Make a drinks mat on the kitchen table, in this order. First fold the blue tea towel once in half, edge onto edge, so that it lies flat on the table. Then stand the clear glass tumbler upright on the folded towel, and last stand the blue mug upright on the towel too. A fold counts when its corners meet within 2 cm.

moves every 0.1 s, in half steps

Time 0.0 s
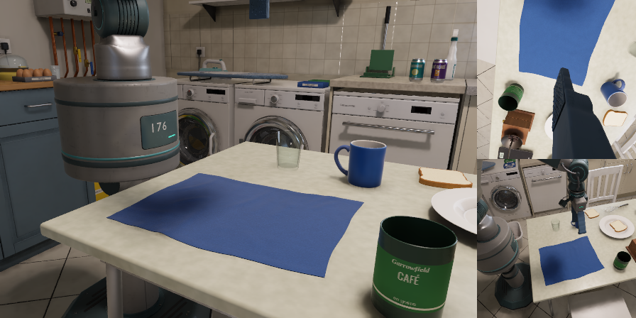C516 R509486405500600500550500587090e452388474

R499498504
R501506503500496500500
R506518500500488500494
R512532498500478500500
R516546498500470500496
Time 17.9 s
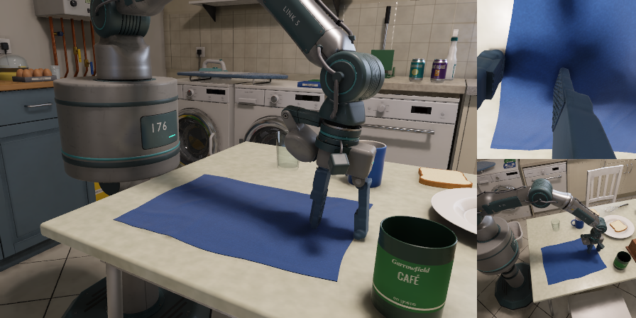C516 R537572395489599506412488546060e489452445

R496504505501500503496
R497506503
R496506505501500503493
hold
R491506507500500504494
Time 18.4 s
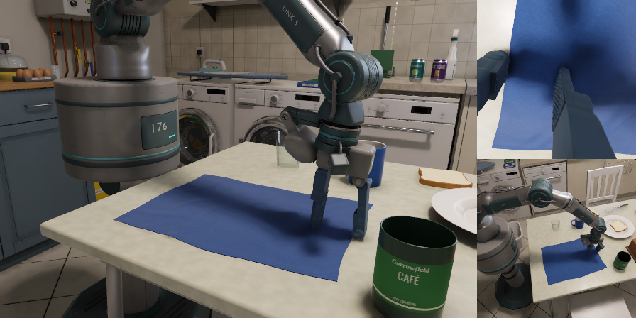C516 R538572394490599505412489546056e489451445

hold
R491506507
hold
R491508507503500503494
hold
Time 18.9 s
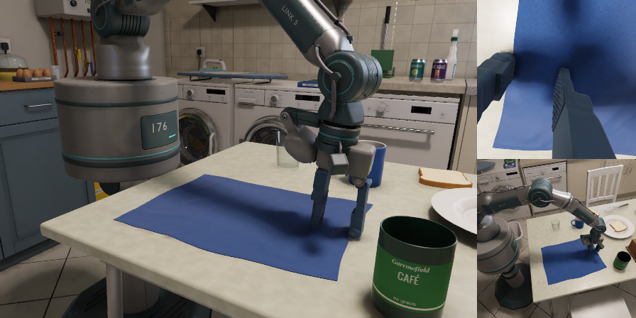C516 R538572394491599505412490546049e489451445

hold
hold
R491508507502500505494
hold
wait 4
R491508507502500505493
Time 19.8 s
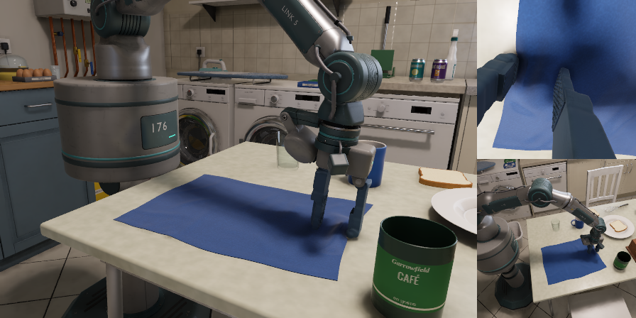C516 R538572394491599505412489546046e489451445

R491506507
R491506507503500508490
R491506507
R494506504502500505497
R494506504502500505500
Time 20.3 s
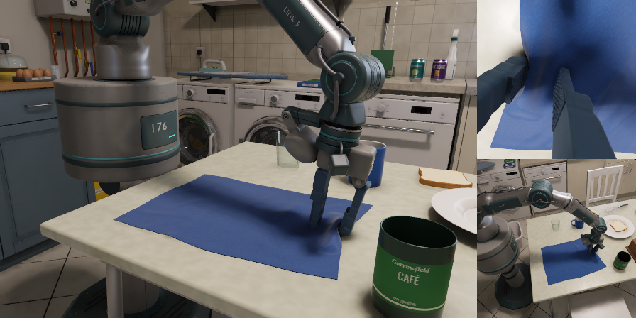C516 R537572395488599506412487546033e490453445

R494506504504500506495
R494506504503500508500
R496504505503500508497
R496506505503500508500
R496506505503500508496
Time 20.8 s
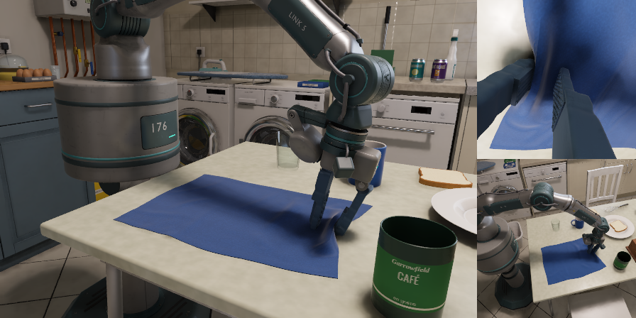C516 R537572395483598509413481546025e491458445

R496506505503500508500
R496506505503498508497
R496506505505498509500
R496504505505500509496
R496506505503500508500
